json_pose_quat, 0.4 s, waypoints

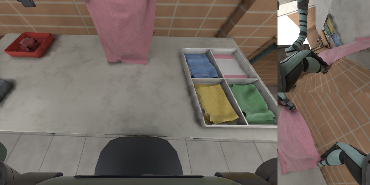R 626 -52 350, 12 -7 -99, 95 31 9, 0, tips 12 32 106, 17 43 106, 5 42 107. L 625 172 333, 79 -42 -45, 46 89 -3, 0, tips 9 -38 105, 18 -40 105, 1 -41 106. Base. Head 0 49. Camera 192 1 451, 46 0 -89, 0 -100 0
{"right": {"position": [0.626, -0.052, 0.350], "rotation": [0.070, 0.587, 0.806, 0.005], "gripper": 0.000, "thumb": [0.012, 0.032, 0.106], "index": [0.017, 0.043, 0.106], "middle": [0.005, 0.042, 0.107]}, "left": {"position": [0.625, 0.172, 0.333], "rotation": [0.508, 0.196, 0.828, -0.136], "gripper": 0.000, "thumb": [0.009, -0.038, 0.105], "index": [0.018, -0.040, 0.105], "middle": [0.001, -0.041, 0.106]}, "base": [0.000, 0.000, 0.000], "head": [0.000, 0.849]}

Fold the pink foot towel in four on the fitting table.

{"right": {"position": [0.592, -0.051, 0.324], "rotation": [0.068, 0.587, 0.806, 0.004], "thumb": [0.015, 0.060, 0.096], "index": [0.016, 0.027, 0.099], "middle": [0.004, 0.032, 0.102]}, "left": {"position": [0.590, 0.173, 0.307], "rotation": [0.474, 0.167, 0.854, -0.132], "thumb": [0.015, -0.060, 0.096], "index": [0.016, -0.026, 0.099], "middle": [0.004, -0.033, 0.102]}}
